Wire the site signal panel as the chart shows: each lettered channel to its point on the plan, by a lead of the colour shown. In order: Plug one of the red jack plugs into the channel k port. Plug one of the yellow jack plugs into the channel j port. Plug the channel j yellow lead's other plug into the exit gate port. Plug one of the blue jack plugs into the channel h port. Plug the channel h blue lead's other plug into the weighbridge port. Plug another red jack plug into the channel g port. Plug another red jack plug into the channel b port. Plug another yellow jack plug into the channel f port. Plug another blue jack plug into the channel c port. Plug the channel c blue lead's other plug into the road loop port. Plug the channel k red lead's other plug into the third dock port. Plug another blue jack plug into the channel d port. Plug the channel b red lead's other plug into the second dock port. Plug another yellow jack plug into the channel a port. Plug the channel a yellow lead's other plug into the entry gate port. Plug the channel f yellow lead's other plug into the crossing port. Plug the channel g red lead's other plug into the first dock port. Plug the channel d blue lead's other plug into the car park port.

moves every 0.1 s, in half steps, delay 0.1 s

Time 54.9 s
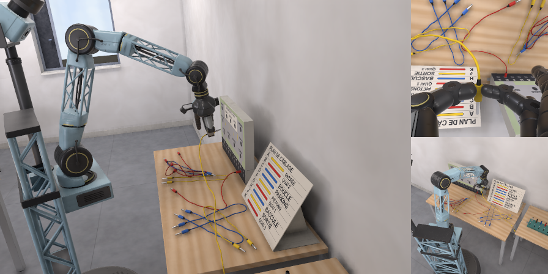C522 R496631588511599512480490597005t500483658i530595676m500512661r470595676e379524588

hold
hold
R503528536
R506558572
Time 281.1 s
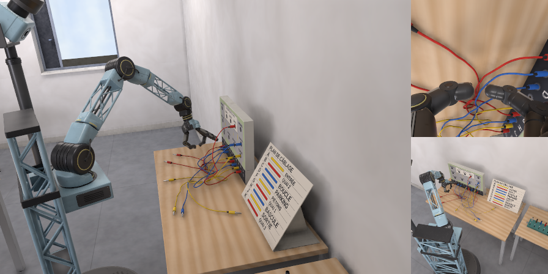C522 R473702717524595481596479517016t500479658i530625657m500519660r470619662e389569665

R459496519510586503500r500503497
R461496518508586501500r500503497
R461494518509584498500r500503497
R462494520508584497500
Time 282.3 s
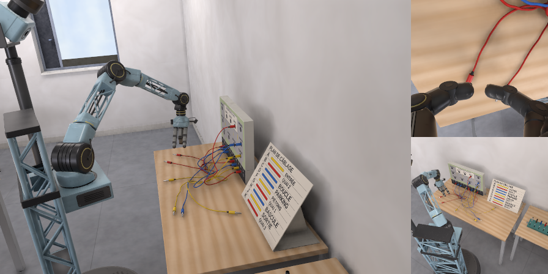C522 R449699729495599484488484402016t500479658i530625657m500519660r470622659e374576675

R481536505500536497500
R492540503499518498500
R498534504
R500522503500500500500
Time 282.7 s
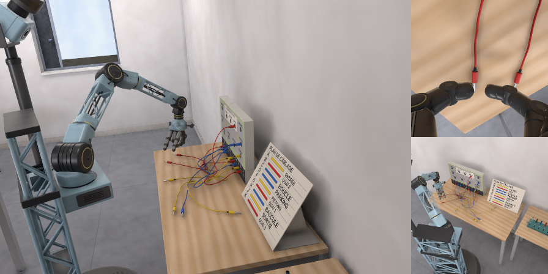C522 R445706730493599486459484410016t500479658i530625657m500519660r470624657e370579678

hold
hold
hold
hold
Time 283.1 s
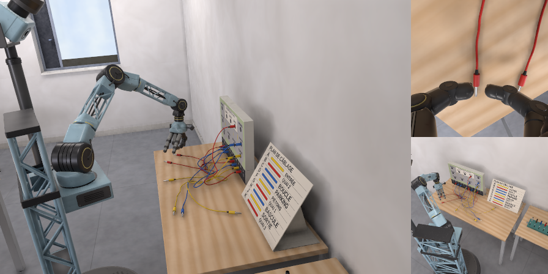C522 R445708730493599486459484410016t500479658i530625657m500519660r470624657e371581679

R499516498
R499532498
R499550498
R500552497
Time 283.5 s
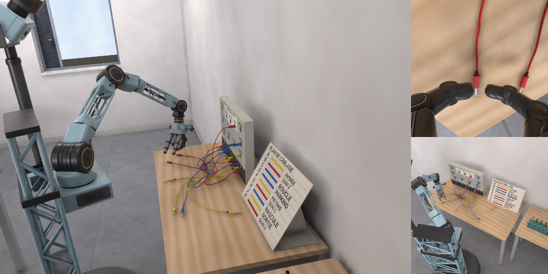C522 R444712730493599486459484410016t500479658i530625657m500519660r470624657e371583680

R499544496
R500528497t500502500m500499500
R500514497t500505500m500495500
hold
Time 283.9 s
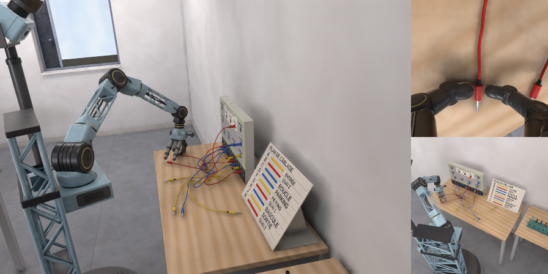C522 R444720730493599486459484410016t500479658i530625657m500518660r470624657e373587682

R499504498t500504500m500495500
R499502498t500498500m500499500
Rt500502498i500497503m500493496r500497502
R500504500t500507496i500493506m500485491r500493506
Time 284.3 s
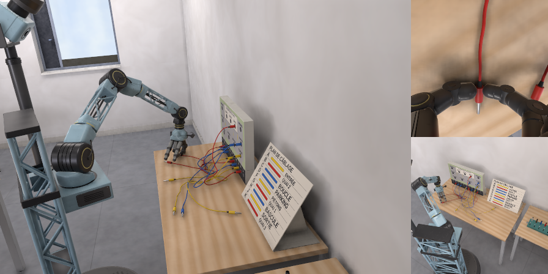C522 R445721730494599486459484410008t500483657i530625657m500515660r470624657e373587682

R500496500t500511494i500493506m500481488r500492506
R500486500t500509495i500492506m500485491r500492506
R500470500t500510496i500492506m500485492r500492506
R500458500t500510495i500492506m500484491r500492505
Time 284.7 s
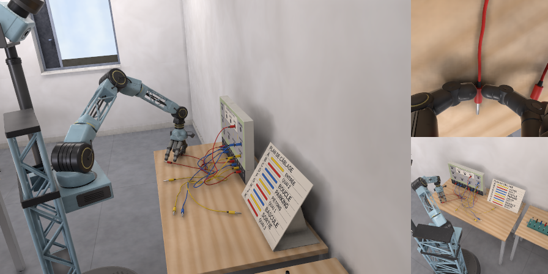C522 R444720730493599486459484410005t500484656i530617663m500513659r470616663e373587682

R500452500t500511495i500492505m500483491r500492505
R499454498t500511494i500492505m500481489r500492505
R499472498t500512494i500492505r500492504
Ri500492505m500480488r500492504
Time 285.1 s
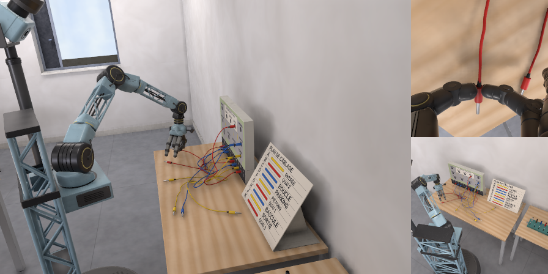C522 R444711730494599486459485410005t500484657i530607670m500513659r470607670e371582679

Ri500493504r500493504
hold
R502496499500498500500t500512493i500497501r500495503
R506494495500490500500
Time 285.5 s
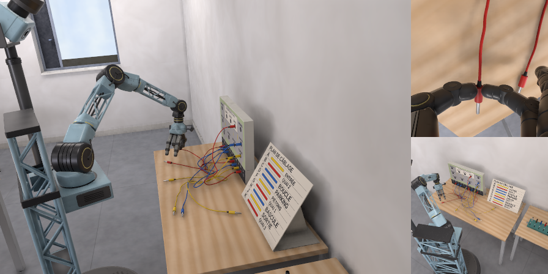C522 R444710730493599486459484410005t500484657i530599675m500513660r470599674e371581679

R510488490501476502500i500498501
R518478481501456502500i500497501
R527470473502440503500
R537462469501426504500
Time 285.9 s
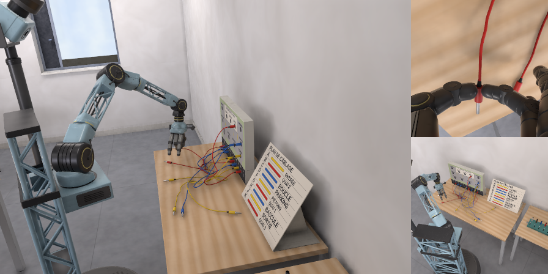C522 R446708728495599485475485404005t500484657i530597676m500513660r470595676e372578677

R544460465501418504500
R545458467500414503500
R544458465500412503500
R542456467498412504500
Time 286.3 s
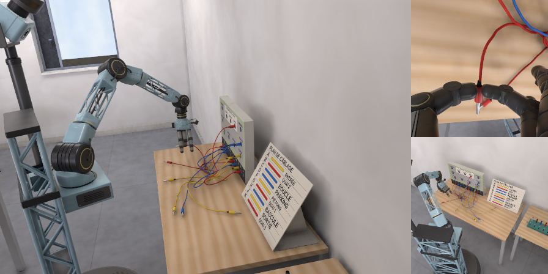C522 R455700721501599485530485406005t500484657i530595676m500513660r470595676e378570669

R543456464498414504500
R544456465498414504500
R542456467497414502500
R544456465497414502500
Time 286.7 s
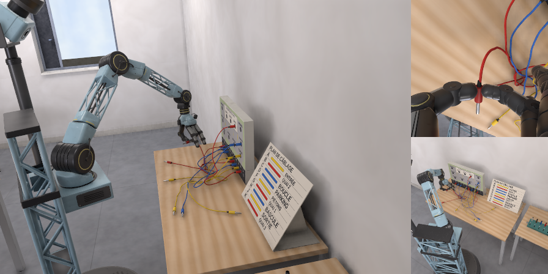C522 R464691714507599487580486442005t500484657i530595676m500513660r470595676e384561659

R540456464497414502500
R542454462497414502500
R540456464496414501500
R541456468496416501500
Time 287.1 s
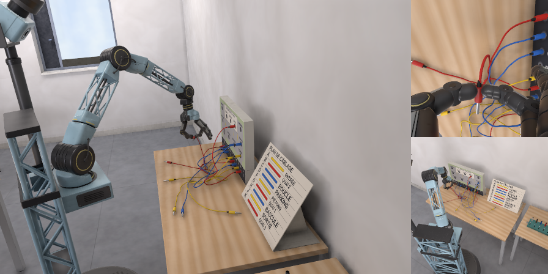C522 R472682707513599491599487500005t500484657i530595676m500513660r470595676e390553647

R544456468496418501500
R546456464496420498500
R546460461496420498500
R548460465497422500500
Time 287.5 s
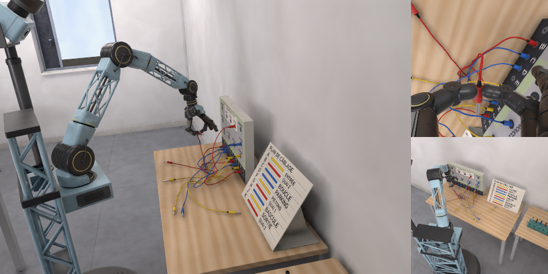C522 R481673700517599497582488556005t500484657i530595676m500513660r470595676e396546634

R552462466497424500500
R557462468498426497500
R555462470498426497500
R556462471499428498500e535496450
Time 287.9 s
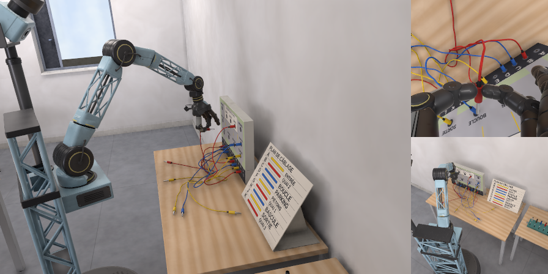C522 R491665693518598504540489591005t500484657i530595676m500513660r470595676e403543622

R560466473500434497500
R561470480500442497500
R554482488500458497500
R546490497500474500500
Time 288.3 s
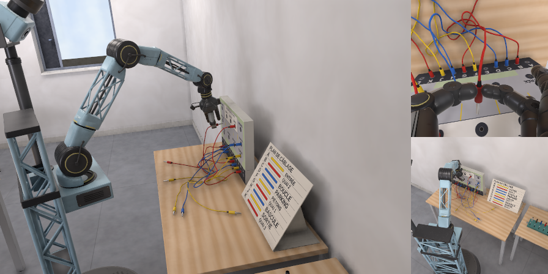C522 R503658688516598511494490599005t500484657i530595676m500513660r470595676e410543613

R530498502
R520500502
R508502501502500499500
hold
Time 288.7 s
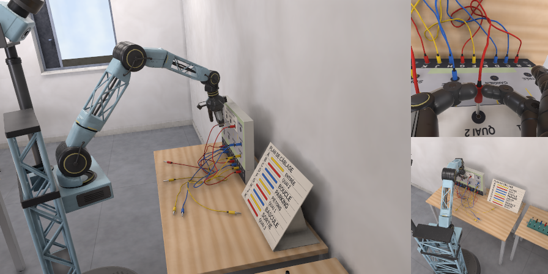C522 R510657688515598513482490598005t500484657i530595676m500513660r470595676e416547611

hold
R500500500
hold
hold
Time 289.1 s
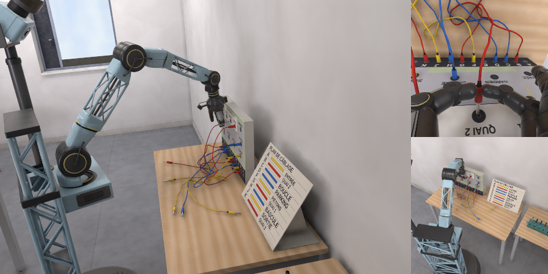C522 R511657688515598514482489598005t500484657i530595676m500513660r470595676e416547611

R500500500500498500500
hold
hold
hold
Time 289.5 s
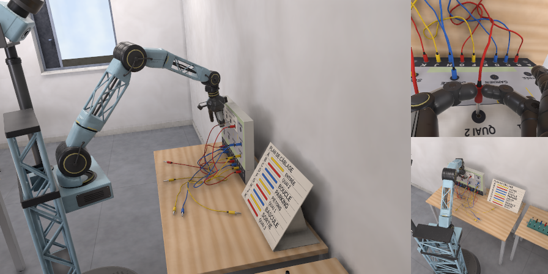C522 R511658688515598514481489598005t500484657i530595676m500513660r470595676e416547611

hold
R502498503
R504496505498500501500
R507498505
R510500503
R511498501
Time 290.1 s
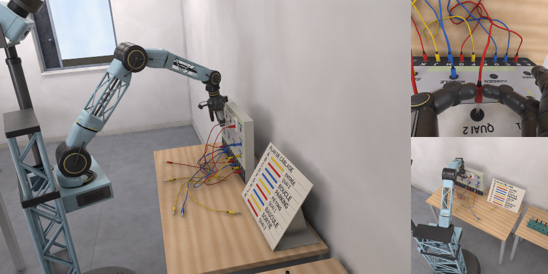C522 R511657688515598513481490598005t500484657i530595676m500513660r470595676e417548612

R510494503500498497500
R504490502
R503488500501498494500
R503488500501496494500
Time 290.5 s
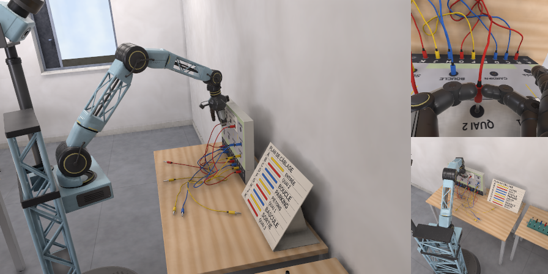C522 R513657689516598513480490598005t500484658i530595676m500513660r470595676e418548612

R506490501501496494500
R508494501502494493500
R511496501502492493500
R510496503502492493500
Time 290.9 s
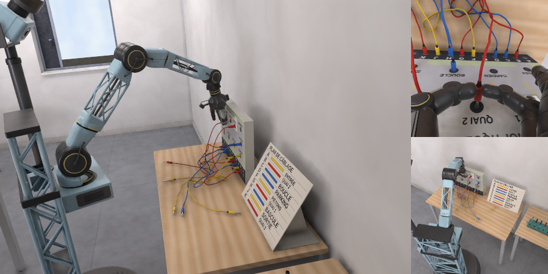C522 R514655689518597514477490597005t500484658i530595676m500513660r470595676e417547612

R510498503
R505500503502498496500
hold
R501498502
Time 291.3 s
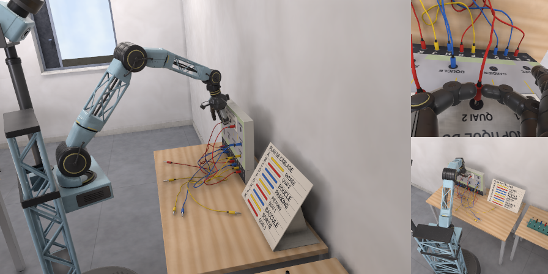C522 R515655689521597516474490596005t500484659i530595676m500512660r470595676e417547611

hold
R501500502t500507496m500490495
R501502502t500500499m500499500
R501504502500500500500t500499500m500501500
